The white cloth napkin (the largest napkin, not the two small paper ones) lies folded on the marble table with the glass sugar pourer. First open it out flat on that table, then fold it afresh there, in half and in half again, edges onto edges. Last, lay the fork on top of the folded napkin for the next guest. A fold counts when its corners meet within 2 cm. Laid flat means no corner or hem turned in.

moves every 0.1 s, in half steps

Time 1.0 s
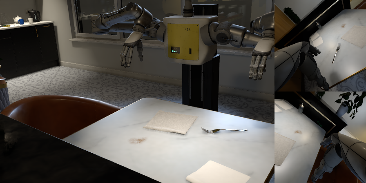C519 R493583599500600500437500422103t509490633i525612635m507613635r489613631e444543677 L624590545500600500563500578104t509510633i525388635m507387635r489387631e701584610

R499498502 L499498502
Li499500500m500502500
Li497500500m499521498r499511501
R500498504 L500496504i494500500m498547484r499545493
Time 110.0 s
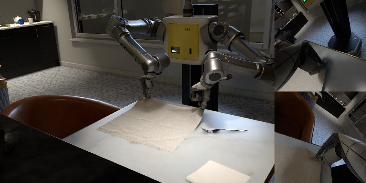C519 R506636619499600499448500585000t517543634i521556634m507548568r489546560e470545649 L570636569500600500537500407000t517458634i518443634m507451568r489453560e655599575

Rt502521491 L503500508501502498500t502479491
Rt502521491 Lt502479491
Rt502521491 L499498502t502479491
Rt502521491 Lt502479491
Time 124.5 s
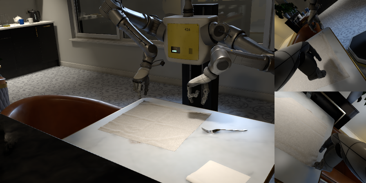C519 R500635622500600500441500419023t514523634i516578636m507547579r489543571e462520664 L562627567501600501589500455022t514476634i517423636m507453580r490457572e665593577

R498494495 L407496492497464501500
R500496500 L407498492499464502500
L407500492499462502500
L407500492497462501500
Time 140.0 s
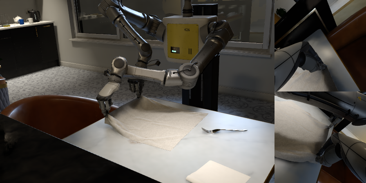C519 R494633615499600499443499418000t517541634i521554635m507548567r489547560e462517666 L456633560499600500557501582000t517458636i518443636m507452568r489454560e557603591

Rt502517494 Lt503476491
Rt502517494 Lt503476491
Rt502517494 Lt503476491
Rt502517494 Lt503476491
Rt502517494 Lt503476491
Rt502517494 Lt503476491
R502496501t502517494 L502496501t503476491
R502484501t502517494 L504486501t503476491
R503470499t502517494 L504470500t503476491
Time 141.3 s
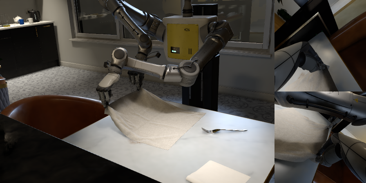C519 R495620614499600499443499418000t517541634i521554635m507548567r489547560e463507673 L457621560499600499557501582000t517458636i518443636m507452568r489453560e556598588

R507428498t502517494e510452536 L507424498t503476491
R507432498t502517494e507460537 L505430498t503476491
R505446498t502517494e504470527 L505444498t503476491
R504462500t502517494 L504464500t503476491
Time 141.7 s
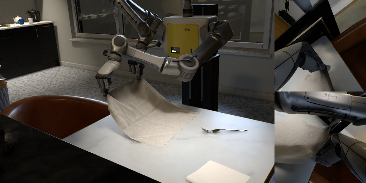C519 R496607614499600499443499418000t517541634i521554635m507548567r489547560e466497680 L458607559499600500557501582000t517458636i518443636m507452568r489453560e555591586

R503482499t502517494 L503480499t503476491
Rt502517494 Lt503476491
Rt502517494 Lt503476491
R502498501t502517494 Lt503476491
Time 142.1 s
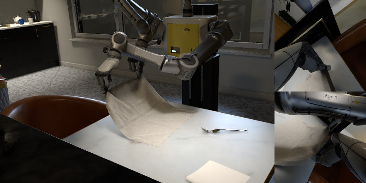C519 R496605613499600499443499418000t517541634i521554635m507548567r489547560e466496681 L458605559500600500557501582000t517458636i518443636m507452568r489453560e554589586

Rt502517494 L503498503t503476491
Rt502517494 Lt503476491
Rt502517494 Lt503476491
Rt502517494 Lt503476491
Rt502517494 Lt503476491
Rt502517494 Lt503476491
Rt502517494 Lt503476491
Rt502517494 Lt503476491
Rt502517494 Lt503476491
Rt502517494 Lt503476491
Rt502517494 Lt503476491
Rt502517494 Lt503476491
Rt502517494 Lt503476491
Rt502517494 Lt503476491
Rt502517494 Lt503476491
Rt502517494 Lt503476491
Rt502517494 Lt503476491
Rt502517494 Lt503476491
Rt502517494 Lt503476491
Rt502517494 Lt503476491
Rt502517494 Lt503476491
Rt502517494 Lt503476491
Rt502517494 Lt503476491
Rt502517494 Lt503476491
Rt502517494 Lt503476491
Rt502517494 Lt503476491
Rt502517494 Lt503476491
Rt502517494 Lt503476491
Rt502517494 Lt503476491
Rt502517494 Lt503476491
Rt502517494 Lt503476491
Rt502517494 Lt503476491
Rt502517494 Lt503476491
Rt502517494 Lt503476491
Rt502517494 Lt503476491
R504498501t502517494 L504498500t503476491
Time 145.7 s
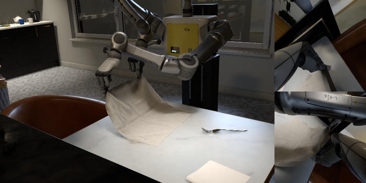C519 R496605613499600499443499418000t517541634i521554635m507548567r489547560e466496681 L458605559500600500557501582000t517458636i518443636m507452568r489453560e554589586

R515498493t502517494 L515498493t503476491
R531498482t502517494 L531496482t503476491
R552496466t502517494 L554496465t503476491
R568496456t502517494 L572496451t503476491e557514462
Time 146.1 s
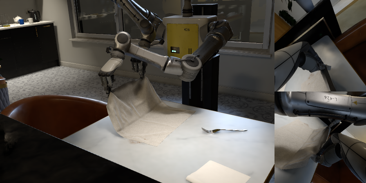C519 R501604610499600499443499418000t517541634i521554635m507548567r489547560e469497676 L463604555500600499557501582000t517458636i518443636m507452568r489453560e559591583

R580496447500498500500t502517494 L583498444t503476491e565514459
R581500445t502517494 L583498444t503476491e567514464
R580506447t502517494 L583506446t503476491
R579514449t502517494e562524438 L580514447t503476491
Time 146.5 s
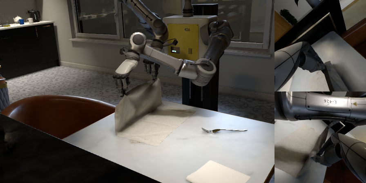C519 R518605598499600500444499417000t517541634i521554635m507548567r489547560e482499663 L480605543499600499557501582000t517458636i518443636m507452568r489453560e574595575

R579524451498498499500t502517494e564532439 L579524449t503476491
R577530450t502517494e562540440 L577530450t503476491
R574538451498498499500t502517494e559548441 L574538451t503476491
R568544456498498499500t502517494e558552445 L571544454t503476491
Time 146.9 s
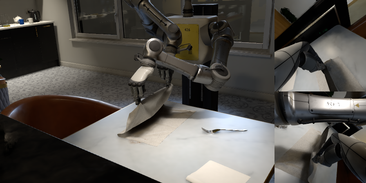C519 R534611587499600500444499417000t517541634i521554635m507548567r489547560e496506651 L496611532499600500557501582000t517458636i518443636m507452568r489453560e589601571

R559552463t502517494 L559550463t503476491
R550556470498498499500t502517494 L551554468t503476491
R542560473t502517494 L542558473t503476491
R537562476t502517494e516578463 L542560475t503476492
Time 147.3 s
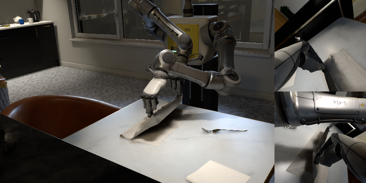C519 R545623580499600500445500416000t517541634i521554635m507548567r489547560e506517642 L508623524499600500557501582000t517458636i518443636m507452568r489453560e600607571

R534560479498498499500t502517494e505586465 L536560479t503476492
R529556481t502517494e496588471 L531556482t503476491
R522548487t502517494e500572478 L522548487t503476491
R514542492t502517494e499562485 L515540493t503476491
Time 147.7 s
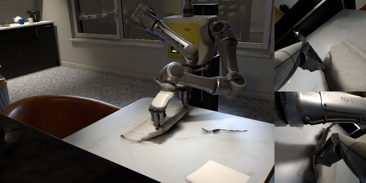C519 R552635575499600500446500416000t517541634i521554635m507548567r489547560e507533636 L514635520500600500557500582000t517457636i518442636m507452568r489453560e607612573

R508530497t502517494e495546492 L510528497t503476491
R505520498t502517494e494538493 L507518498t503476491
R504508501t502517494e495524496 Lt503476491
R501502503t502517494 Lt503476491
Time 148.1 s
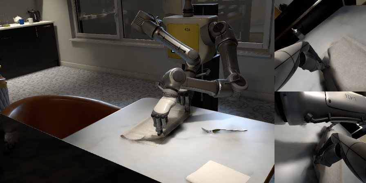C519 R553640574499600500446500416000t517541634i521554635m507548567r489547560e506540634 L516640519500600500557500582000t517457636i518442636m507452568r489453560e609614574

Rt502517494 Lt503476491
Rt502517494 Lt503476491
Rt502517494 L499498502t503476491
Rt502517494 Lt503476491
Rt502517494 Lt503476491
R497496503t502517494 L499496504t503476491
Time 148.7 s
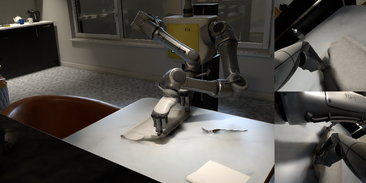C519 R553640574499600500446499416000t517541634i521554635m507548567r489547560e506540634 L516640519500600500557501582000t517457636i518442636m507452568r489453560e609614574

Rt502517494 Lt503476491
Rt502517494 Lt503476491
Rt502517494 L499498502t503476491
Rt502517494 Lt503476491
Rt502517494 Lt503476491
Rt502517494 Lt503476491
Rt502517494 Lt503476491
Rt502517494 Lt503476491
Rt502517494 Lt503476491
Rt502517494 Lt503476491
Rt502517494 Lt503476491
Rt502517494 Lt503476491
Rt502517494 Lt503476491
Rt502517494 Lt503476491
Rt502517494 Lt503476491
Rt502517494 Lt503476491
Rt502517494 Lt503476491
Rt502517494 Lt503476491
Rt502517494 Lt503476491
Rt502517494 Lt503476491
Rt502517494 Lt503476491
Rt502517494 Lt503476491
Rt502517494 Lt503476491
Rt502517494 Lt503476491
Rt502517494 Lt503476491
Rt502517494 Lt503476491
Rt502517494 Lt503476491
Rt502517494 Lt503476491
Rt502517494 Lt503476491
Rt502517494 Lt503476491
Rt502517494 Lt503476491
Rt502517494 Lt503476491
Rt502517494 Lt503477491
Rt502517494 Lt503477491
Rt502517494 Lt503477491
Rt502517494 Lt503476492
Rt502517494 Lt503476492
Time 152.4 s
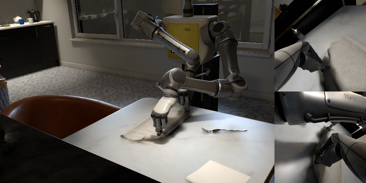C519 R553640574499600500446499416000t517541634i521554635m507548567r489547560e506540634 L516640519500600500557501582000t517457636i518442636m507452568r489453560e609614574

Rt502517494 Lt503476492
Rt502517494 Lt503477491
Rt502517494 L499496502t503477491e507484488
Rt502517494 Lt503477491e521460474
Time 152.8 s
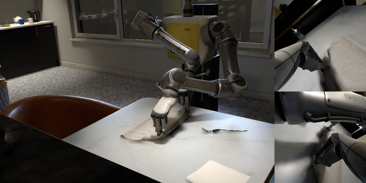C519 R553640574499600500446499416000t517541634i521554635m507548567r489547560e506540634 L515640519499600500557501582000t517457636i518442636m507452568r489453560e609613574

Rt502517494 Lt503477491e529440464
Rt502517494 Lt503477491e529430464
Rt502517494 Lt503477491e524428466
Rt502517494 Lt503477492e518426469
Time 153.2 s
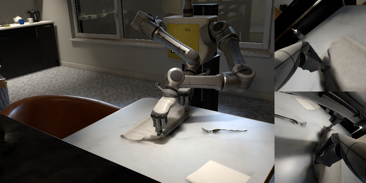C519 R553640574499600500446499416000t517541634i521554635m507548567r489547560e506540634 L515640519500600499557501582000t517457636i518442636m507452568r489453560e615599566

Rt502517494 Lt503477492e513428473
Rt502517494 Lt503477492
Rt502517494 Lt503477491
Rt502517494 Lt503477491
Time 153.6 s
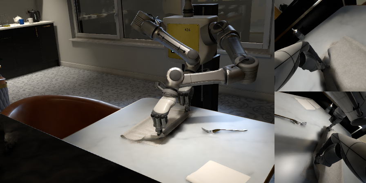C519 R553640574499600500446499416000t517541634i521554635m507548567r489547560e506540634 L516640519500600499557501582000t517457636i518442636m507452568r489453560e617590563

Rt502517494 Lt503477491
Rt502517494 Lt503477492
R499496504t502517494 L499496504t503477492
R492484510t502517494 L493484508501500503500t503477492
R484470515501502503500t502517494 L482470514503500508500t503477491e493490497
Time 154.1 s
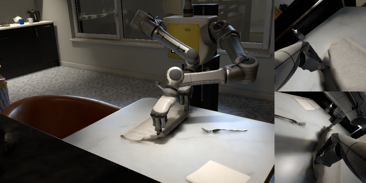C519 R552638575499600500446499416000t517541634i521554635m507548567r489547560e505539635 L515638520498600500557501582000t517457636i518442636m507452568r489453560e617590563

R469450525502502505500t502517494 L470448523508500512500t503477491e489484496
R459434529504502506500t502517494 L461432530511500515500t503477491e483478494
R450428535506504507500t502517494 L452428535511498517500t503477492
R444430539505504508500t502517494 L447430538513498518500t503477492
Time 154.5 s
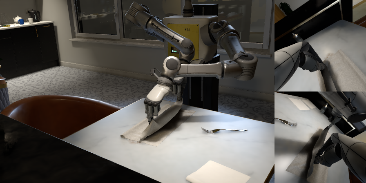C519 R543625581495600502444499417000t517541634i521554635m507548567r489547560e499529639 L505625526487599507556501583000t517457636i518442636m507452568r489453560e614586562

R438438545507502509500t502517494 L440438544514500518500t503477492
R429444550507500509500t502517494 L433444547514500520500t503477491
R426450553507500509500t502517494 L429450552512500520500t503477491
R424450554507500509500t502517494 L427452551512500520500t503477491
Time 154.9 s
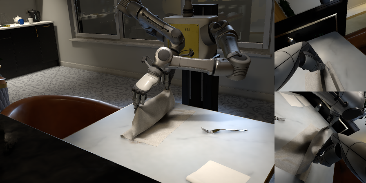C519 R528614591489599506444499417000t517541634i521554635m507548567r489547560e488517647 L491614536474595517556500583000t517457636i518442636m507452568r489453560e607586562

R424452554509500510500t502517494 L427454551514500520500t503477492e452502507
R433456547509500510500t502517494 L435458546515500523500t503477492e461504507
R467474524508502512500t502517494 L472476523516500525500t503477492
R507494498508502512500t502517494 L510496495519500529500t503477491
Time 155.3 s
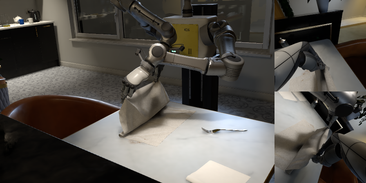C519 R518607598482598511444499417000t517541634i521554635m507548567r489547560e481510656 L480607543459587527556500583000t517457636i518442636m507452568r489453560e601587563

R545516472508500512500t502517494 L551518468518500531500t503477491
R565530459508500512500t502517494 L568534456519500529500t503477491
R568542457507500509500t502517494 L571546454516500525500t503477492
R562550462504500506500t502517494 L564552460515500523500t503477492
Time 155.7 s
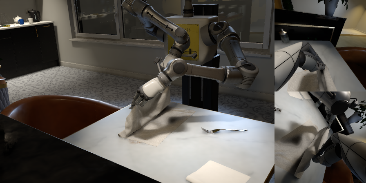C519 R530614590475595517444500417000t517541634i521554635m507548567r489547560e495516646 L493614535444574538556501583000t517457636i518442636m507452568r489453560e616596565

R551558468502500505500t502517494 L553558467512500520500t503477492
R545560472500500504500t502517494 L548562469511500517500t503477491
R542562475500498504500t502517494e541574464 L542564473511500515500t503477491
R536560478500498504500t502517494e523590468 L539560476510498512500t503477491
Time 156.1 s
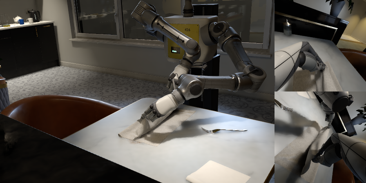C519 R539627584471594519444500417000t517541634i521554635m507548567r489547560e507528637 L502627528436563543556500583000t517457636i518442636m507452568r489453560e627603569

R528554483501500503500t502517494e509590476 L530552484507498509500t503477492
R520546488501500503500t502517494e506578483 L521546489504500506500t503477492
R514540491t502517494e507568488 L516540491502500505500t503477492
R514538492499500502500t502517494e508564490 L514538492t503477491
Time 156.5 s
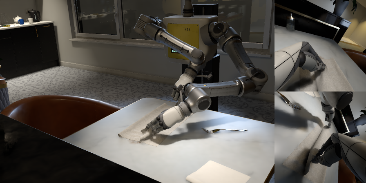C519 R543636581470593521444500417000t517541634i521554635m507548567r489547560e509544633 L506637525432558545556500583000t517457636i518442636m507452568r489453560e630607571

R510530495499500502500t502517494e507556492 L510530495501500503500t503477491
R507520498t502517494e504542495 L507518498t503477491
R502508501t502517494 L504508501t503477491
Rt502517494 Lt503477492
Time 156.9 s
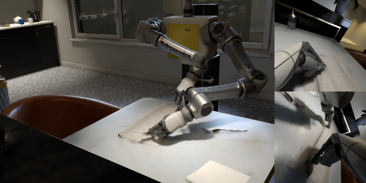C519 R545640580469593521444500417000t517541634i521554635m507548567r489547560e509552632 L508641524432557545556501583000t517457636i518442636m507452568r489453560e630609572

R500498504t502517494 Lt503477492
Rt502517494 Lt503477492
Rt502517494 Lt503477491
R499498502t502517494 Lt503477491
Rt502517494 L500496504t503477491
Rt502517494 Lt503477491
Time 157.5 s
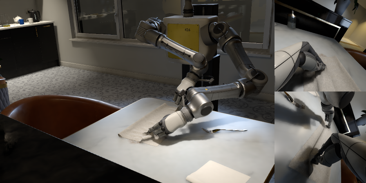C519 R545640580469593520444500417000t517541634i521554635m507548567r489547560e509552632 L508641524432557545556501583000t517457636i518442636m507452568r489453560e630609572

Rt502517494 Lt503477492
Rt502517494 Lt503477492
Rt502517494 Lt503477492
Rt502517494 Lt503477491
Rt502517494 Lt503477491
Rt502517494 Lt503477491
Rt502517494 Lt503477491
Rt502517494 Lt503477492
Rt502517494e496518499 Lt503477492
Rt502517494e487534499 Lt503477492
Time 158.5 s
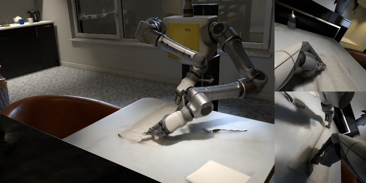C519 R545640580469593520444499417000t517541634i521554635m507548567r489547560e509553632 L508640524432557545556501583000t517457636i518442636m507452568r489453560e631609572

Rt502517494e485540501 Lt503477491e497494497
R502500501499500502500t502517494e492532499 L502498501t503477491
R506498500t502517494e503524499 L506496496501500503500t503477491e496496499
R513500499t502517494e511516498 L512498490503500503500t503477491
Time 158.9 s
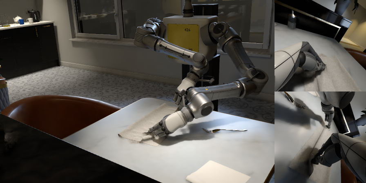C519 R545640579469593521444499417000t517541634i521554635m507548567r489547560e507559633 L508641524432557546556500583000t517457636i518442636m507452568r489453560e631608572

R518498498502500501500t502517494e520510497 L516498487503500503500t503477492
R520500497t502517494 L519500484503500503500t503477492
R519498496501500503500t502517494 L519498484502500505500t503477491
R516498498t502517494e518510498 L513498488t503477491
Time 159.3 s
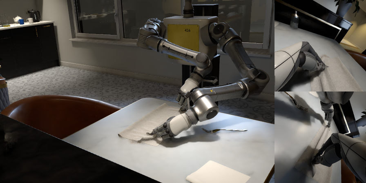C519 R549640578468592522444500417000t517541634i521554635m507548567r489547560e511560632 L512641520430554547556500583000t517457636i518442636m507452568r489453560e632608572

R511498500t502517494e506518500 L509498493t503477491
Rt502517494 L503496497t503477491
Rt502517494 Lt503477492
Rt502517494 Lt503476492
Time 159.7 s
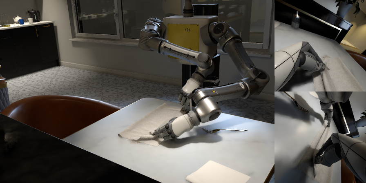C519 R550640578467592522444499417000t517541634i521555636m507548567r489547560e512562632 L513641519430553547556500583000t517457636i518442636m507452568r489453560e632608572

Rt502517494 Lt503476492
Rt502517494 Lt503476491
Rt502517494 Lt503477491
Rt502517494 Lt503476491
Rt502517494 Lt503476491
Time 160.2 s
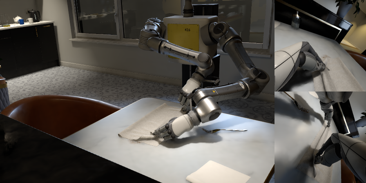C519 R550640578467592522444499417000t517541634i521555636m507548567r489547560e512562632 L513641519430553547556500583000t517457636i518442636m507452568r489453560e632608572

Rt502516494i500482493 Lt503477492i504522491
Rt501509497i499490496m500499503r500499502 Lt501487495i502513495m500501503r500502503
Rt499497499i498507499m500498508r500497507 Lt499502498i500497499m500501506r500501505
Rt498490500i497518501m500499507r500498507 Lt498512498i499487499m500502509r500502509
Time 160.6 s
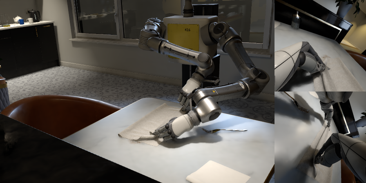C519 R550640578467592522444499417000t517540633i519558635m507546573r489544565e512562632 L513641519430553547556500583000t517459635i518441635m507453573r489455564e632608572

Rt498488500i497516499m500500507r500499506 Lt498513498i499485499m500501508r500501506
Rm500500505r500499505 Lm500500505r500501505
Rt499497500i499502499 Lt499504500i499496500r500501503
Rm500500502r500500502 Lm500499501
hold
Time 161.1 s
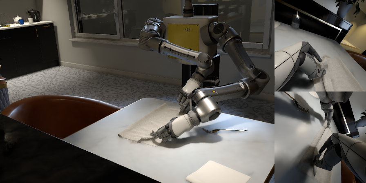C519 R550640578467592522444499417013t515529634i516572635m507547580r489544572e512562632 L513641519430553547556500583014t515471634i516428635m507453580r489457571e632608572

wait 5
L501496503
R502494501498500499500 L504492500
R504490501 L512488496498500499500
R504484500497500497500 L521482489497500497500
